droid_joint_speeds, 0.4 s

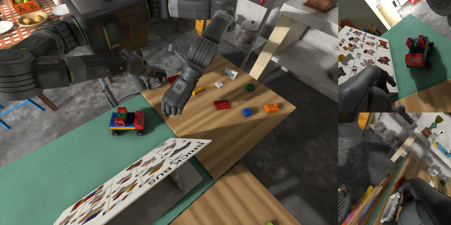R joints 117 27 -113 127 95 -32 2, 305 32 34, 0 0 -100, -7 100 0, 39, tips 15 10 124, 15 83 125, 6 44 72, -10 40 64, -21 39 58. L joints 107 24 -92 87 112 -57 -22, 511 -26 112, 0 0 -100, -16 99 0, 28, tips 15 -17 124, 15 -77 125, 7 -43 74, -10 -40 66, -22 -39 60. Torso joints 207. Base. Camera 768 -229 592, -44 32 -84, 59 80 -1

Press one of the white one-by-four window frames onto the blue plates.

[0.10, 0.09, 0.12, -0.01, 0.34, -0.12, -0.26, 0.76, 0.001, 0.018, -0.004, 0.000, -0.020, -0.006, 0.000, 0.000, -0.007, 0.000, 0.000, -0.008, 0.001, 0.000, -0.005, 0.00, 0.00, 0.02, 0.00, -0.01, -0.01, 0.01, 0.82, 0.000, -0.012, 0.000, 0.000, 0.016, 0.000, 0.000, 0.000, 0.000, 0.000, 0.000, 0.000, 0.000, 0.000, 0.000, -0.003, 0.000, 0.000, 0.000]
